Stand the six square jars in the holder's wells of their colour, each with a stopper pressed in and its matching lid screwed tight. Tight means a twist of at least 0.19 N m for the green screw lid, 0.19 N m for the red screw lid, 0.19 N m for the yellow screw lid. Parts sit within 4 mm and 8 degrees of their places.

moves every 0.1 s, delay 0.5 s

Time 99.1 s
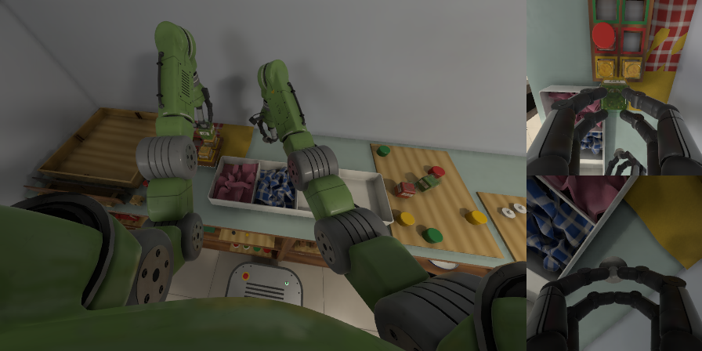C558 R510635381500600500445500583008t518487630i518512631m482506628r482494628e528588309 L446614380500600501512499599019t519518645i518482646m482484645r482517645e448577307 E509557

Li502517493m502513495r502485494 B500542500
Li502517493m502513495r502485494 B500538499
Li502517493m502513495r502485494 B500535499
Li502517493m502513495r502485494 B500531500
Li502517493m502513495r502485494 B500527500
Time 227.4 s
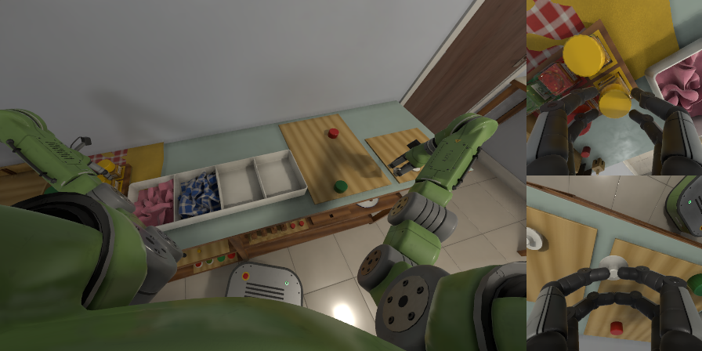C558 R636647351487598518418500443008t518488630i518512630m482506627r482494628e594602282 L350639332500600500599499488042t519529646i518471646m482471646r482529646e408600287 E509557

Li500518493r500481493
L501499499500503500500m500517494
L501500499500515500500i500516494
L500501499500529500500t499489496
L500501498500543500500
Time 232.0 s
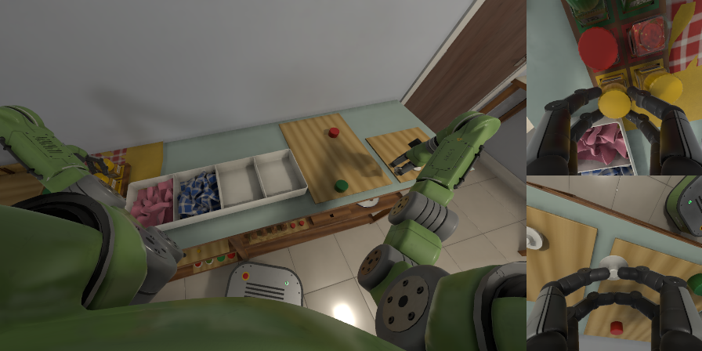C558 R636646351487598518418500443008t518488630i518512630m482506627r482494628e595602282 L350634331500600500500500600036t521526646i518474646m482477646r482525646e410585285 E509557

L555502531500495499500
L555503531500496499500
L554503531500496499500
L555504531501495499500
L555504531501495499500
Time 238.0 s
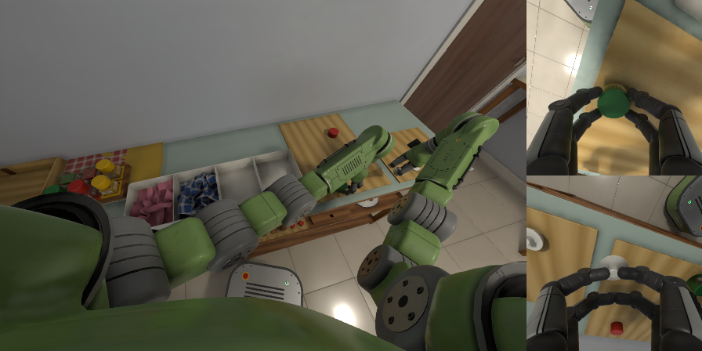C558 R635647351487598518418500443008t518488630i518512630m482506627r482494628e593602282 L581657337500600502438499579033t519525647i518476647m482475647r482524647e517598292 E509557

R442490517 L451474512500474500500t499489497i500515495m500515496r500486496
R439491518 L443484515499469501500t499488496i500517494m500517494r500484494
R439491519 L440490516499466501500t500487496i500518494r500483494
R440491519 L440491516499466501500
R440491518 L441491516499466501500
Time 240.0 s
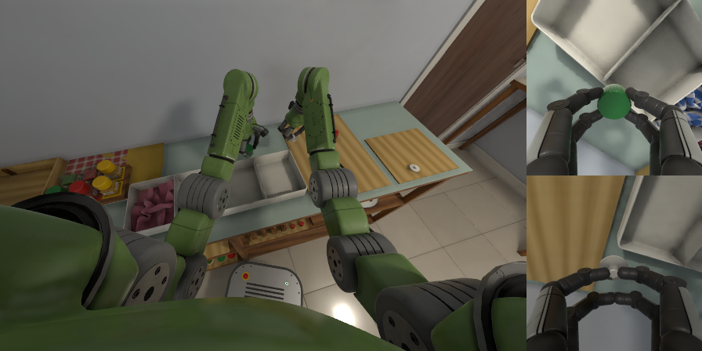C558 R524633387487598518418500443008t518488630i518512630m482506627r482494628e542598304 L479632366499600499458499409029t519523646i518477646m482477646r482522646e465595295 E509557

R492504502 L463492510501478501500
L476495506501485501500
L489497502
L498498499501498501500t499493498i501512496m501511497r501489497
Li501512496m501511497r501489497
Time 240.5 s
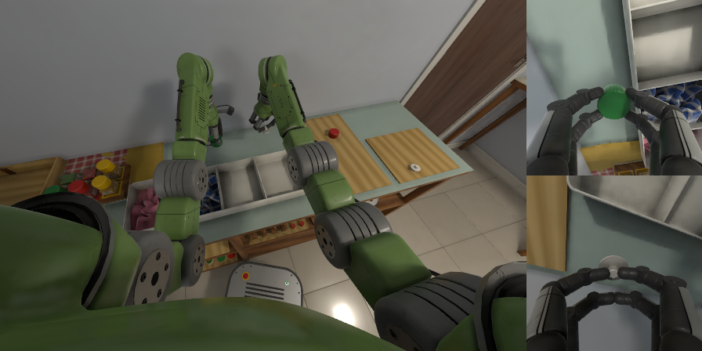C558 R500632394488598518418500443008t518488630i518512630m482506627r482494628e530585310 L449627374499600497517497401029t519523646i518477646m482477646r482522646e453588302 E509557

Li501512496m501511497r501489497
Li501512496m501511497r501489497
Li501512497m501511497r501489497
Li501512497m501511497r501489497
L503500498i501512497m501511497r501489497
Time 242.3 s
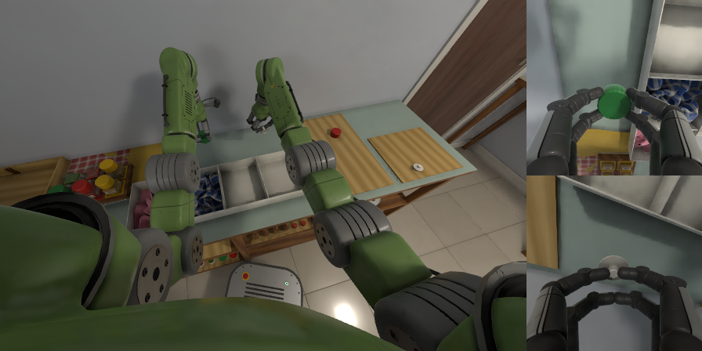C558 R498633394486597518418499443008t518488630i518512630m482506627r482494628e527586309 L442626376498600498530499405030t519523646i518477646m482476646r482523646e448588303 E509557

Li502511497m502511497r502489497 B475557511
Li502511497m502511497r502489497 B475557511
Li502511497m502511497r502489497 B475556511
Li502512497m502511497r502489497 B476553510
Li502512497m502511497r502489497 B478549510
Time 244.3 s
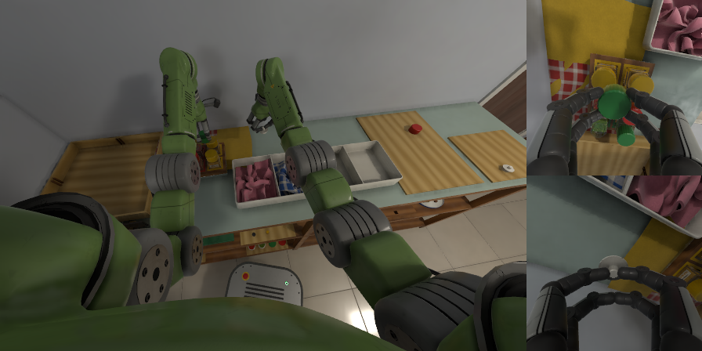C558 R498633395487597518418499443008t518488630i518512630m482506627r482494628e528586310 L442626376498600498530499405030t519523646i518477646m482476646r482523646e449588303 E509557

Li502511496m502511497r502489497 B482557510
Li502511497m502511497r502489497 B482556511
Li502511497m502511497r502489497 B483554511
Rt500508495i500488494 Li502511497m502511497r502489497 B484550509
Li502511497m502511497r502489497 B486544508
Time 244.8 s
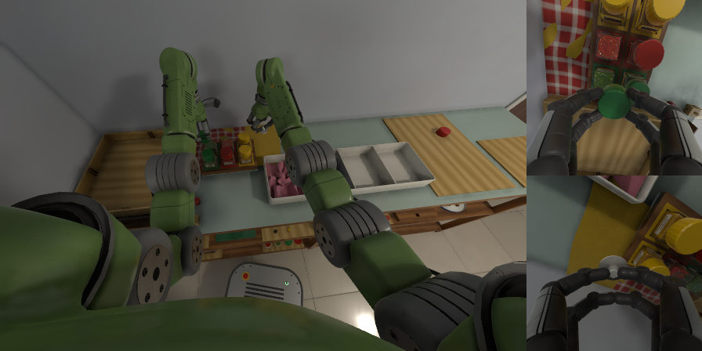C558 R499633395487597518418500443008t518488630i518512630m482506627r482494628e529586310 L442626376499600498530499405030t519523646i518477646m482476646r482523646e450588304 E509557

R504499498 Li502511497m502511497r502489497 B488537507
Li502511497m502511497r502489497 B491530506
Li502512497m502511497r502489497 B493522504
Li502511497m502511497r502489497 B496513503
Li502511496m502511497r502489497
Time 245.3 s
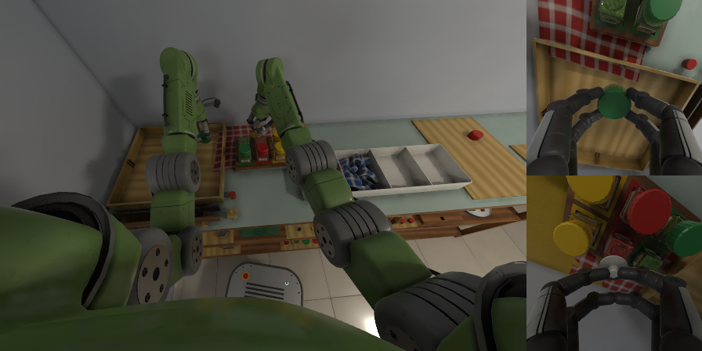C558 R500633395487598518418500443008t518488630i518512630m482506627r482494628e531586310 L443626376499600498530499405030t519523646i518477646m482476646r482523646e452588304 E509557

Li503511496m503511497r503489497
Li503511496m503511497r503489497
Li503511497m503511497r503489497
Li503511497m503511497r503489497
Li503511497m503511497r503489497
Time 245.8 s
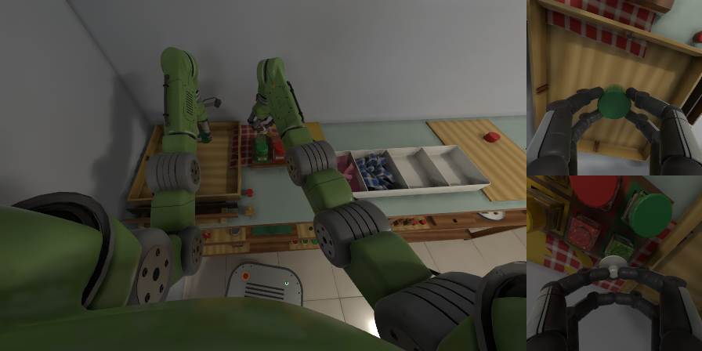C558 R500633395487597518418500443008t518488630i518512630m482506627r482494628e532586310 L444626376499600498530499405030t519523646i518477646m482476646r482523646e452588304 E509557

Li503511497m503511497r503489497
Li503511497m503511497r503489497
Li503511497m503511497r503489497
Li503511497m503511497r503489497
R499499498 Li503511497m503511497r503489497
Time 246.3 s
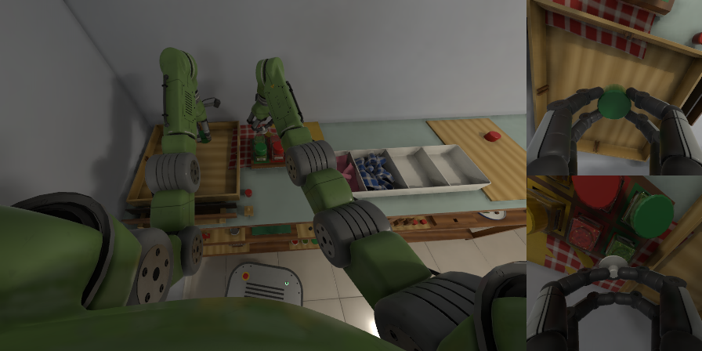C558 R499633395487597518418500443008t518488630i518512630m482506627r482494628e530586310 L443626376499600498530499405030t519523646i518477646m482476646r482523646e450588304 E509557

R494501499 Li503511497m503511497r503489497
R491504499 Li503511497m503511497r503489497
R493508499 Li503511497m503511497r503489497
R496509498 Li503511497m503511497r503489497
R499505498 Li503511497m503511497r503489497
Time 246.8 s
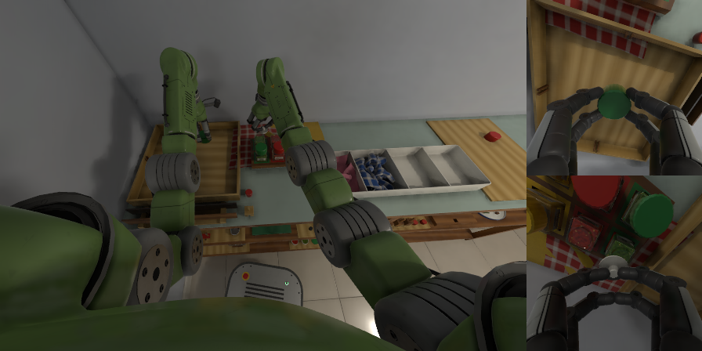C558 R499633395487597518418500443008t518488630i518512630m482506627r482494628e529586310 L443626376499600498530499405030t519523646i518477646m482476646r482523646e450588304 E509557

R501501498 Li503511497m503511497r503489497
Lt499491497i503511497m503511497r503489497
Li503511497m503511497r503489497
R501500498 Li503511497m503511497r503489497
R500503498501500500500 Li503511497m503511497r503489497
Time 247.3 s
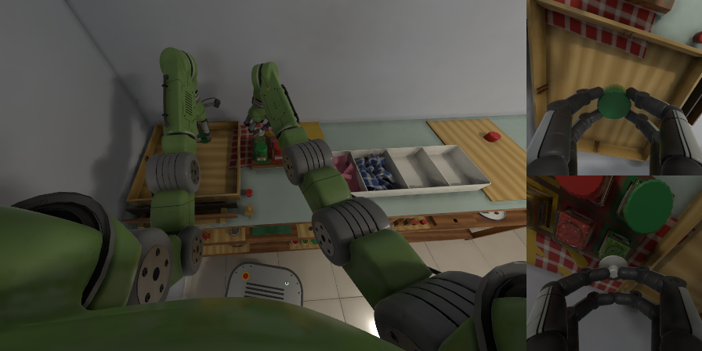C558 R496637395487598518418500443008t518488630i518512630m482506627r482494628e528585310 L443626376499600498530499405030t519523646i518477646m482476646r482523646e450588304 E509557

R500507498 Li503512497m503511497r503489497
R500509498 Li503512497m503511497r503489497
R501511498 Li503512497m503511497r503489497
R501510498 Li503512497m503511497r503489497
R501509498 Li503512497m503511497r503489497
R501506498 Li503512497m503511497r503489497
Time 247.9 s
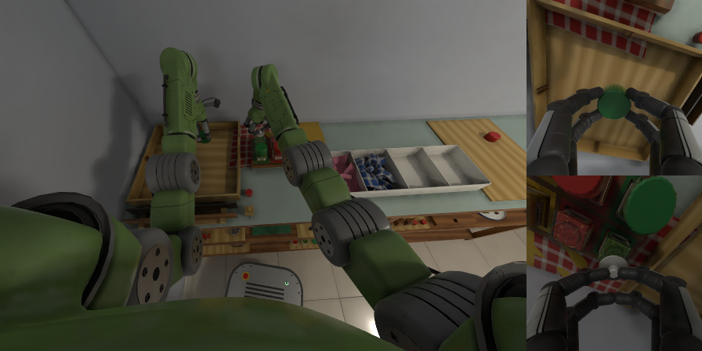C558 R495638395487597519418500443008t518488630i518512630m482506627r482494628e528587310 L443626376499600498530499405030t519523646i518477646m482476646r482523646e450588304 E509557

Rt500505498i500492497m500496498r500504498 Li503512496m503511497r503489497
R502502498t500501500i500498500m500499500r500501500 Li503512496m503511497r503489497
R502500498t500499500i500501500m500501500r500499500 Li503512496m503511497r503489497
R501497498t500498500i500501500m500502500r500498500 Li503511497m503511497r503489497
R502494498t500498500i500502500m500502500r500498500 L503499499i503511497m503511497r503489497
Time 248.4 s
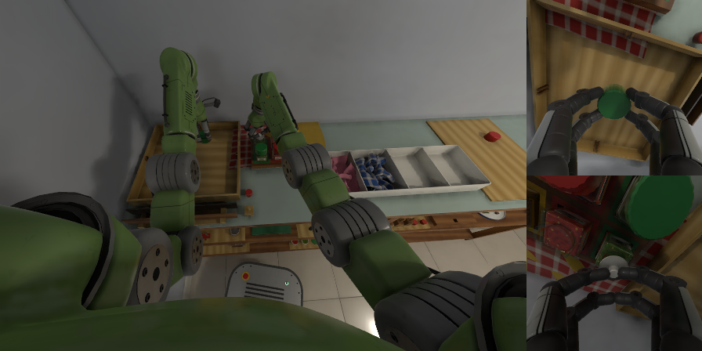C558 R495643396487597519418500443008t518488629i518512630m482506627r482494628e528588310 L443626376499600498530499405030t519523646i518477646m482476646r482523646e450588304 E509557

R505487497500500500500t500498500i500502500m500503500r500497500 L511499501i503511497m503511497r503489497
R513481497499500499500t500495500i500506500m500508501r500492501e502495501 L522499504i503512496m503511497r503489497e509496505
R530479496497500498500t500496501i500504500m500508502r500492502 L538499508i503512496m503511497r503489497
R547480496495500497500m500507502r500493502 L550499511i503512496m503511497r503489497
R558486495494500496500 L557500513i503512496m503512497r503489497
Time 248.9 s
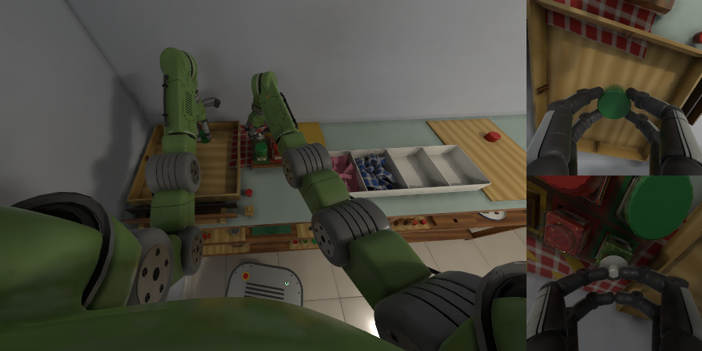C558 R495642395487597519418500443013t518485630i518514631m482508628r482492628e528588310 L443626376499600498530499405030t519523646i518477646m482476646r482523646e451588304 E509557

R561491495494500496500m500503501r500497501 L559500514501499500500t499490497i503514495m503514496r503487496
R561494495493500496500 L559500514t499488496i503516494m503516495r503485495
R560494495493500495500t500501500e526479507 L558500514t499487496i503517494m503517494r503483494e529496520
R558496494494500495500e525480507 L556502513i503517494m503517494r503483494e529495520
R551499494495500496500e522484506 L549504511i503517494m503517494r503483494e526498517
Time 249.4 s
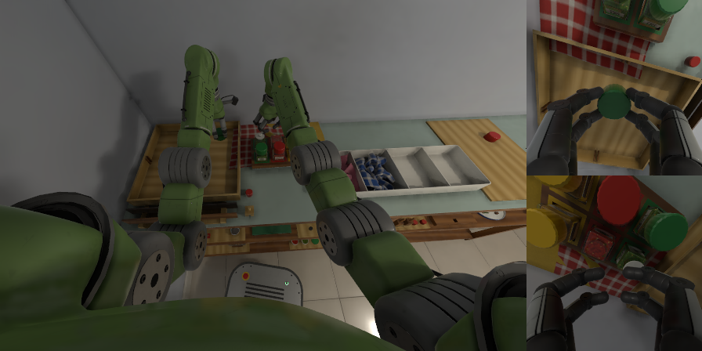C558 R513633394491599513418500443021t518481631i518518631m482517630r482483630e536586312 L464627382498600498530498405030t519523646i518477646m482476646r482523646e460587309 E509557

R536506495496500497500 L533508507t499488496i503517494m503517495r503483495e517501510
R520506497498500498500e506495504 L518508503i503517494m503517495r503484495e509504506
R507504497e503498503 L506505500501499499500i503517494m503517495r503484495e503504502
Lt499490497i503513496m503513496r503488496
Lt499492498i503511497m503511497r503490497
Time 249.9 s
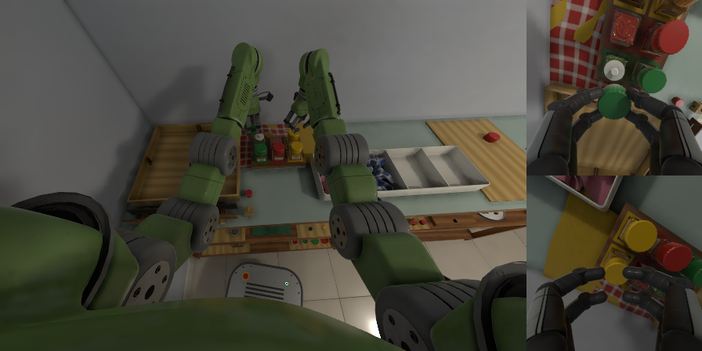C558 R544632392498600503418500443021t518482631i518518631m482518630r482482630e549580314 L493629390498600497531498405029t518523646i518478646m482477646r482523646e474585319 E509557

Li503511497m503511497r503490497
Li503511496m503511497r503489497
Lt499491497i503511496m503511497r503489497
R499499497 L499499499i503511496m503511497r503489497
L498499499i503511497m503511497r503489497
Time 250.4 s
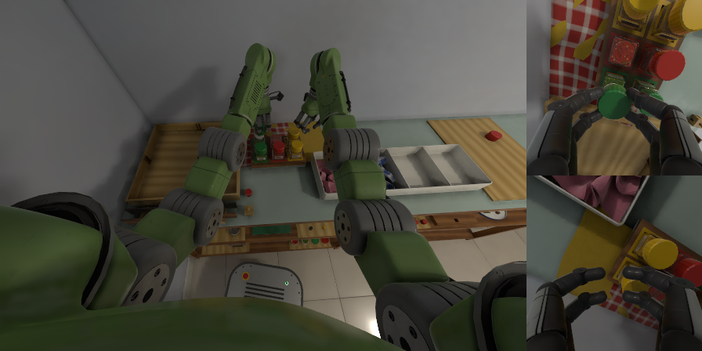C558 R549632392500600501418500443021t518482631i518518631m482518630r482482630e551578314 L498630391498600498532499405030t518523646i518477646m482477646r482523646e477585320 E509557

L498499498i503511497m503511497r503489497
Li503511497m503511497r503489497
Li503511497m503511497r503489497
Li503511497m503511497r503489497
L500503499i503511497m503511497r503489497
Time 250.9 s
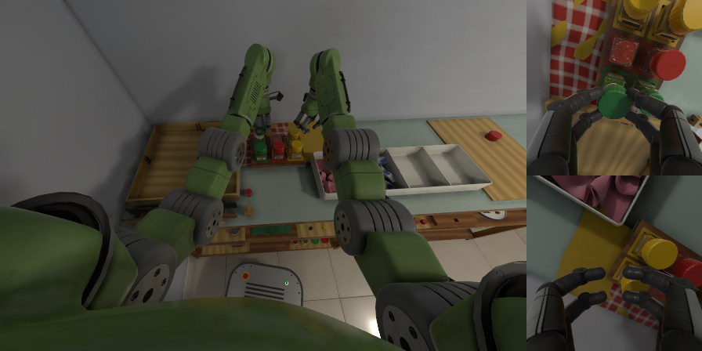C558 R549633392500600501418500443021t518482631i518518631m482518630r482482630e551578314 L498630391499600498532499405030t518523646i518477646m482476646r482523646e477585320 E509557

L499508499i503511497m503511497r503489497
L499513499i503511497m503511497r503489497
L499514499i503511497m503511497r503489497
L499512498i503512496m503511496r503490497
L500509498500501500500i503512496m503511496r503490497
L500506498500512500500i503512496m503512496r503490497
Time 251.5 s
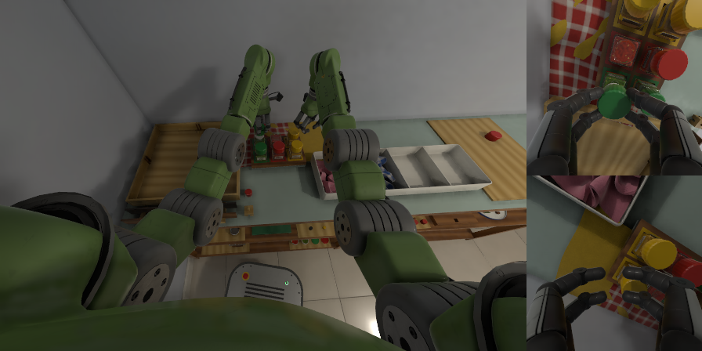C558 R549632392500600501418500443021t518482631i518518631m482518630r482482630e551578314 L498632391498600498532499405030t518523646i518477646m482476646r482523646e477586320 E509557

L500501498501527499500i503511497m503511497r503489497
L500500497500540500500t499490496i503512496m503512496r503487496
L500500498500550500500t499489496i503515495m503515495r503485495
L500500498500554500500t499487496i503517495m503517495r503484495
L499500497500556500500i503517495m503517495r503483495
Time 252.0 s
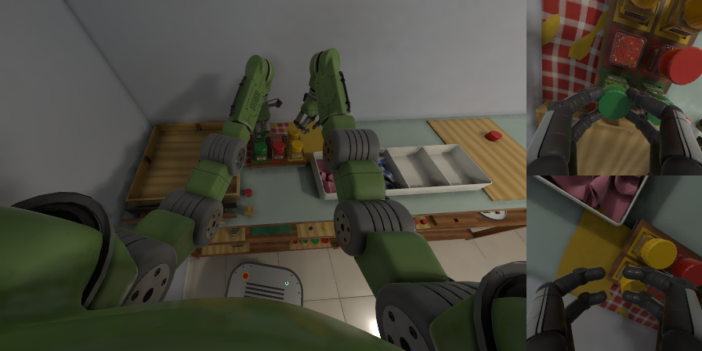C558 R549632392500600501418500443021t518482631i518518631m482518630r482482630e551578314 L498638392498600498525499403030t518523646i518477646m482476646r482523646e477590320 E509557

Re500500502 L499500497500556500500i503517495m503517495r503484495e500490498
L499500498500556500500i503517494m503518494r503484494
L499500498500556501500i503518494m503518494r503484494e500497499
L499500498500556501500i503517494m503517495r503484495
L499500498500556500500i503518494m503518495r503484495e499500499
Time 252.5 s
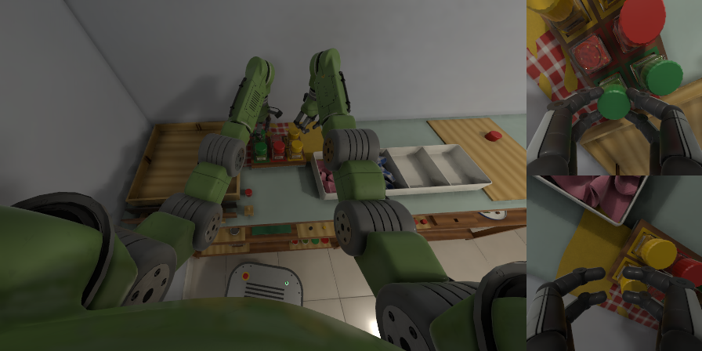C558 R549632392500600501418500443021t518482631i518518631m482518630r482482630e551578314 L498638391498600500439499421029t518523646i518477646m482476646r482522646e476587318 E509557

L498500498500556500500i503517494m503518495r503484495e499502500
L498500498500556500500i503517494m503518494r503484494
L498500499500556501500i503517494m503518494r503484495
L498500499500555501500i503517494m503518494r503484495
L498500499500556500500i503517494m503518494r503484495
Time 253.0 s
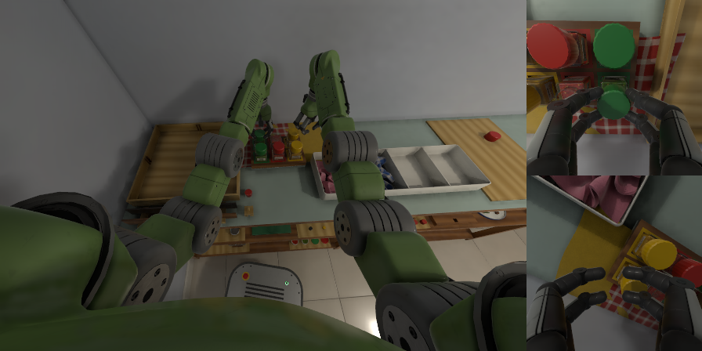C558 R549633392500600501418500443021t518482631i518518631m482518630r482482630e550580314 L497639391499600502401499514029t518523646i518477646m482476646r482522646e475586316 E509557

L498500499500556500500i503517494m503518494r503484494
L498500499501556500500i503517494m503517494r503484494
L499500499501556500500i503517494m503517494r503484494
L499500500500556500500i503517494m503517494r503484494
L499500500500556500500i503517495m503517495r503484495
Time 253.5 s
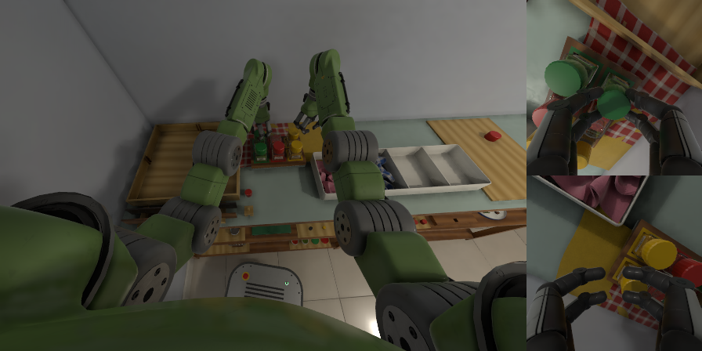C558 R549633392500600501418500443021t518482631i518518631m482518630r482482630e550580314 L497639391501600501463499593029t518523646i518477646m482476646r482522646e474582316 E509557

L499500500500556500500i503517495m503517495r503484495
L499501499500556500500i503517494m503517494r503484495
L499501499501556500500i503517494m503518494r503484495
L500501500501556500500i503517494m503518494r503484495
L500500500500555500500i503517494m503517494r503484495
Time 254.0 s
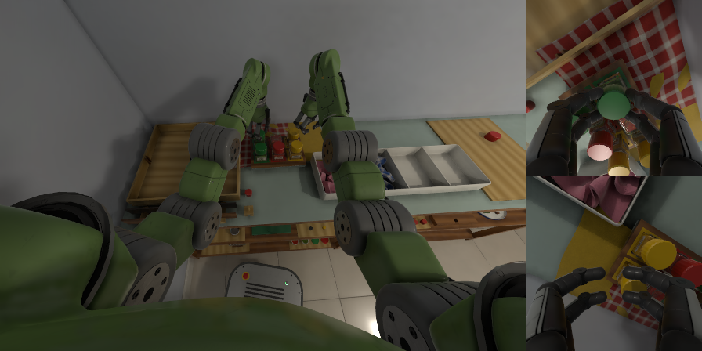C558 R549633392500600501418500443021t518482631i518518631m482518630r482482630e551580314 L497639392502600500563499578029t518523646i518477646m482476646r482522646e474578317 E509557

L500500499500550500500i503517495m503517495r503484495
L500500499500543500500t500489496i503515495m503516495r503485495
L499500499500528500500t500495498i501507498m501507498r501493498
L499499499t500501500i500499500m500499500r500500501
L499498498501490500500r500501500
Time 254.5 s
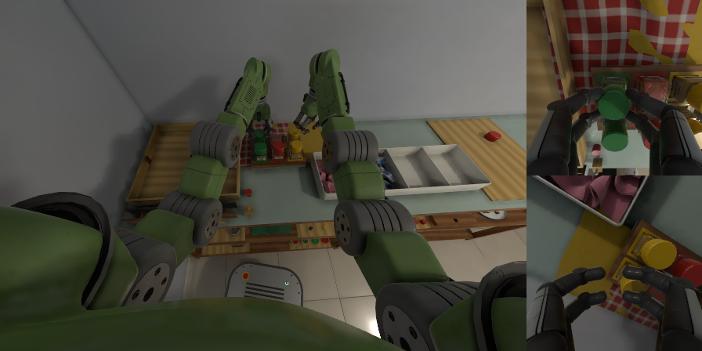C558 R549633392500600501418500443021t518482631i518518631m482518630r482482630e551580314 L498639392501600498599499484029t518523646i518477646m482477646r482522646e475577319 E509557

L499497498501472500500t499501500i500498500m500498500r500501500
L500496498500457500500t499502500i500498500m500498500r500502499
L500497498500447500500t500503500i500496500m500496500r500504500
L499498498501442501500t500505500i500494500m500494500r500506500
L499499498500441501500i500494500m500496500r500506500
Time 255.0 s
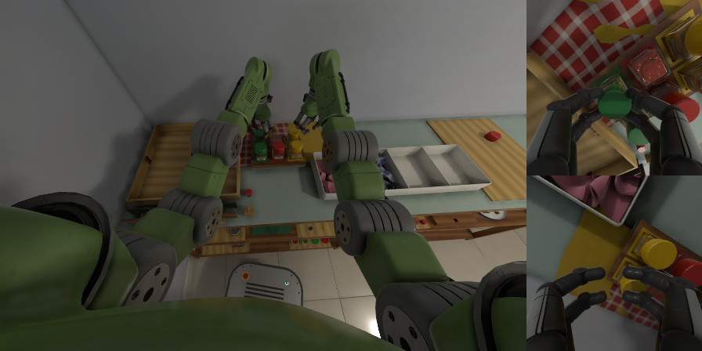C558 R549633392500600501418500443021t518482631i518518631m482518630r482482630e551580314 L497639392500600498587499450033t519525646i518476646m482475646r482524646e475578318 E509557

L500499498500441500500i500497500
L500499499500441500500r500501500
L500499498500441501500
L500499498500441501500
L500499498500441500500
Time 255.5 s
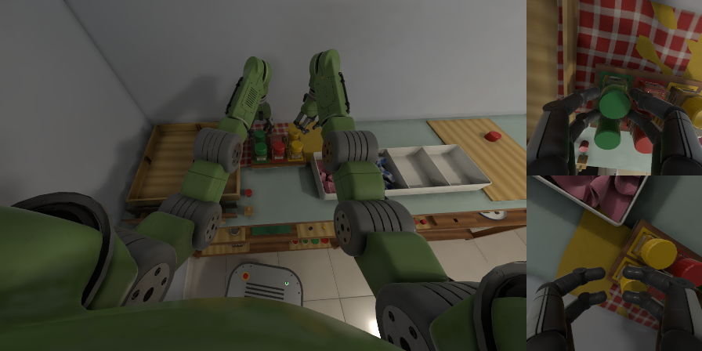C558 R549633392500600501418500443021t518482631i518518631m482518630r482482630e551580314 L497638392501600499590499543044t518530646i518470646m482469646r482530646e475584318 E509557

L500499498500441500500
L499499498500441500500
L500499498499441500500
L500499498499441500500
L500498498500441500500
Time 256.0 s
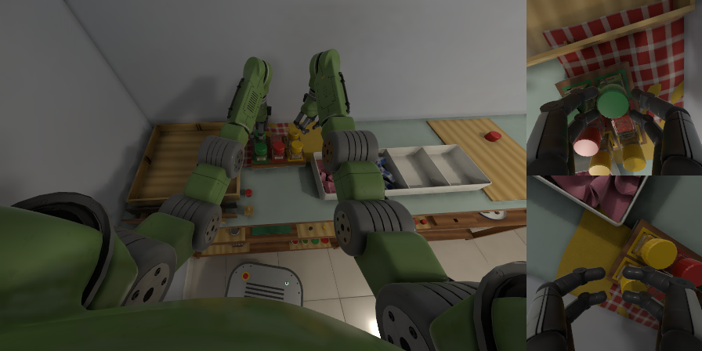C558 R549633392500600501418500443021t518482631i518518631m482518630r482482630e551580314 L497638392501600501501499600046t518531646i518469646m482469646r482531646e475591318 E509557

L499499498500442500500
L499499498500441500500
L499499498500441500500
L500499498500441500500
L500499498500441500500
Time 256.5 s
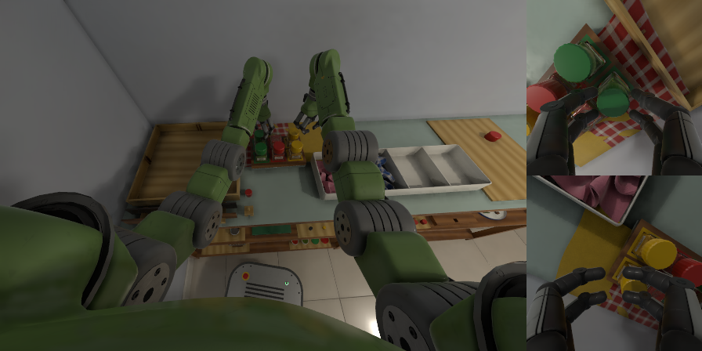C558 R549633392500600501418500443021t518482631i518518631m482518630r482482630e551580314 L497638391500600500410500544046t518531646i518469646m482469646r482531646e476596319 E509557

L500501498500442500500
L500501498500450500500t500494500i500506500m500506500r500494500
L499501498500462500500t500489500i500512500m500511500r500489500
L499500498500478500500t500489500m500511500r500489500
Lt500502500i500510500m500510500r500489500
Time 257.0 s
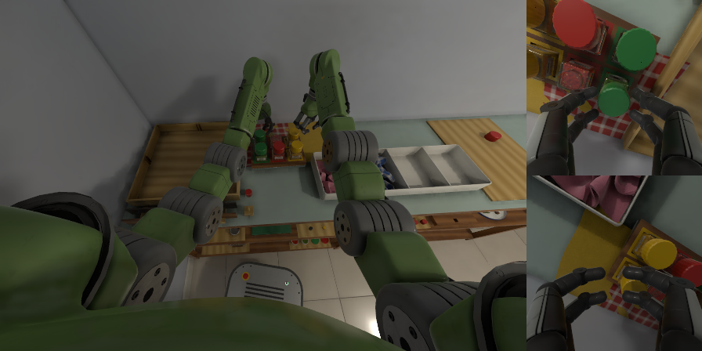C558 R549633392500600501418500443021t518482631i518518631m482518630r482482630e551580314 L497638391500600500421500439046t518531646i518469646m482469646r482531646e476599320 E509557

L500499498501499500500t500496499i500505498m500504499r500496499
Lt500490496i500512495m500510496r500489496
L499500498500500500500t500488496m500510496r500488495
Li500512496
L499499498500510500500m500511496
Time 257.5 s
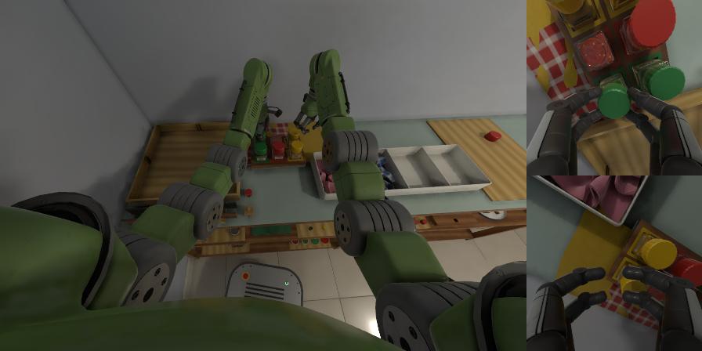C558 R549633392500600501418500443021t518482631i518518631m482518630r482482630e551580314 L497639392500600500468500405034t518526647i518476647m482476647r482524647e476600321 E509557

L500500498500525500500t500489497i500515495m500514495r500487495
L500500498500540500500t500491498i500513497m500511497r500489497
L500500498500551500500i500513496
L500500498500557500500t500489497i500515495m500513496r500487496
L499500497500558500500t500488496i500517494m500515495r500484495
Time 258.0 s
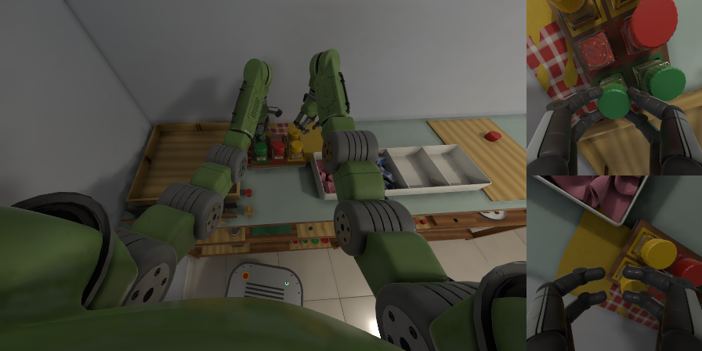C558 R549633392500600501418500443021t518482631i518518631m482518630r482482630e551580314 L497639392500600500463500407032t518524646i518476646m482477646r482523646e476600321 E509557

L499500497500558500500t500487496i500518494m500516495r500483494
L499500498500559500500m500516494
L499500498500559500500i500519494
L499500498500558500500
L499500498500558501500
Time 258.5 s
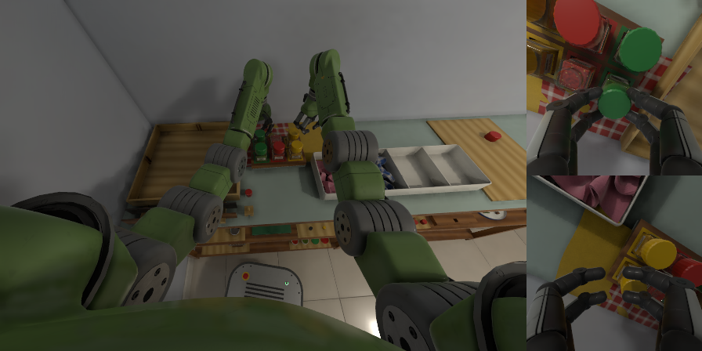C558 R549633392500600501418500443021t518482631i518518631m482518630r482482630e551580314 L497639391500600500403500474031t519524646i518476646m482477646r482523646e476599320 E509557

L499500498500559501500
L499500499500558500500
L499500499500558500500
L499500498501558500500
L499500498501558500500
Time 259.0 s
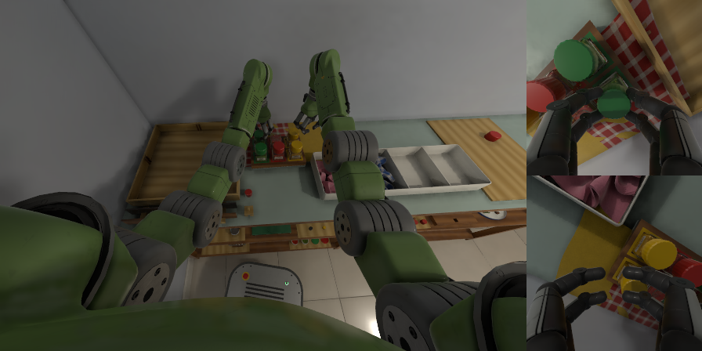C558 R549633392500600501418500443021t518482631i518518631m482518630r482482630e551580314 L497640391500600500434500575031t519523646i518476646m482477645r482523646e476595319 E509557

L499500499500558500500
L499500499500558500500
L499500499500550500500
L499500499500538500500
L499500499500531500500
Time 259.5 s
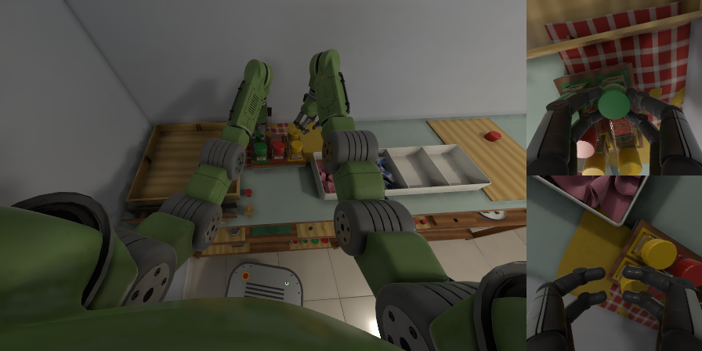C558 R549633392500600501418500443021t518482631i518518631m482518630r482482630e551580314 L498640391500600500536500593031t519523646i518476646m482477645r482522646e475592318 E509557

L499500499500529500500
L499500499500529500500
L499500499500529500500e500498501
L499500499500524500500
L499500499500516500500t499488496i501519493m501515495r501483494
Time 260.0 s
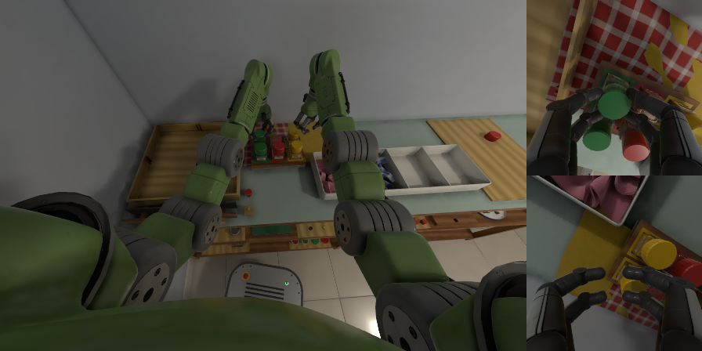C558 R549633392500600501418500443021t518482631i518518631m482518630r482482630e551580314 L498640391500600500594500535031t519523646i518476646m482478645r482523646e475587318 E509557

L500499499500500500500i501520493m501512496r501483494
R500500498 L500499499i501520493m501511497r501483495
Lt497488496i501520493m501511497r501483495
Li501520493m501512496r501484495
Li502519493m502512496r502484495
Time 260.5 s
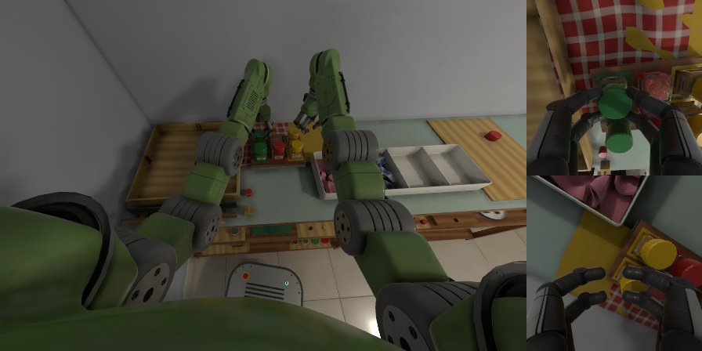C558 R549632392500600501418500443021t518482631i518518631m482518630r482482630e551579314 L497640391500600500600500492031t521523646i518476646m482480645r482523646e475586318 E509557

Lt498489496i502518494m502512496r502485495
R503499495 Lt499495499i501509498m501506499r501493498
R509498489500501500500 L500498499t500501500i500501500m500500501r500500501
R520498480500503500500 L500496499i500499500m500499500r500501500
R531498470500505500500 L500493499t500502500i500499500m500498500r500501500
R539497463500506500500 L500486499i500498499m500498499r500502499
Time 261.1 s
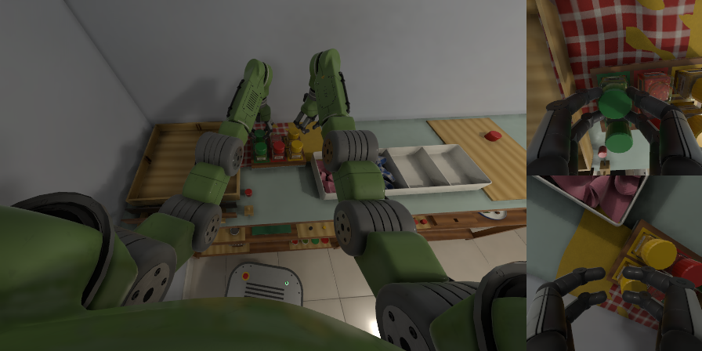C558 R549633392500600501418500443021t518482631i518518631m482518630r482482630e551579314 L497640391500600500600500496031t520523646i518476646m482480645r482522646e475586317 E509557

R542496460499506500500 L500479498t499503500i500497500m500497500r500503500
R543496459498507500500 L504481497500495500500t499506500i500494500m500492500r500507500
R543496459499507500500 L509491496500487500500t498505500i500495500m500492501
R543497460499506500500 L517496496499473500500i500497500
R543497460498506500500 L526495494499459499500t499501500
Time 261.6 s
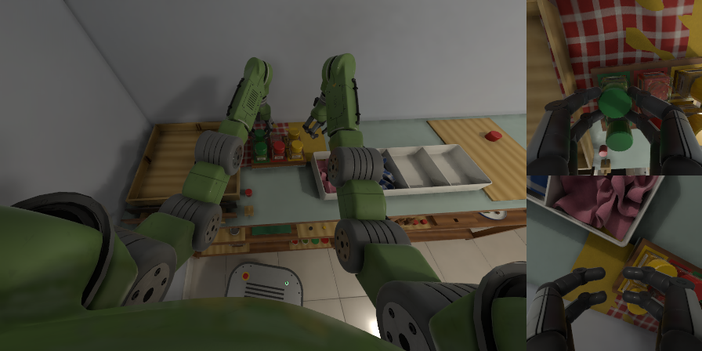C558 R562632380500600502414501449021t518482631i518519631m482518630r482482630e557588303 L497637391500600499600500496037t521526646i518473647m482477646r482525646e475584317 E509557

R542499461498507500500 L532493493499450499500
R540501462498506500500 L535493492499446498500m500499500
R532504470498505500500e510496482 L536493492499445498500
R519508481499503500500e505498489 L535493492500444498500e510501502
R509507490 L534493493501444498500
